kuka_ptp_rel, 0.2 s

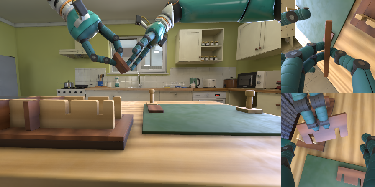R joints 118 79 -70 94 134 -73 53, 531 -137 196, 2 65 -76, 98 -15 -11, 126, tips 0 -74 146, 12 72 147, -12 72 147. L joints 142 54 -99 90 -34 48 136, 524 -76 188, -1 -68 -73, 3 73 -68, 3, tips 0 9 144, 12 -11 146, -12 -11 146. Torso joints 380. Base. Head -21 4. Camera 181 -32 110, 93 -35 -8, -35 -94 0

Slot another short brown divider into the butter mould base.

R: PTP_REL {A1 2.37, A2 -0.39, A3 -3.89, A4 -0.47, A5 -3.47, A6 -2.93, A7 15.79}
R: GRIP(126.0)
L: PTP_REL {A1 4.29, A2 -1.07, A3 -2.88, A4 0.39, A5 -3.50, A6 6.52, A7 0.30}
L: GRIP(0.0)
